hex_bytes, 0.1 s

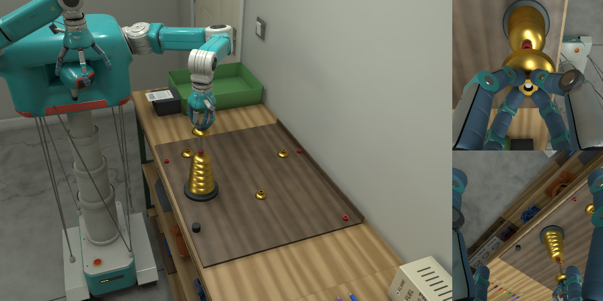R -403 546 1122, 0 100 0, 94 0 33, 126, tips 0 -73 123, 72 0 123, 0 72 123, -72 0 123. L -53 712 1092, -2 100 -1, -41 -1 -91, 12, tips 0 12 123, 12 0 123, 0 -13 123, -14 0 122. Base. Camera 998, 2 60 80, 100 -3 0

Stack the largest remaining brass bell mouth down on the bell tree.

8008008008008008000008008008008008008008008008008008008008087EB84378376A802FFF800800800800800800800800800800800800800800800
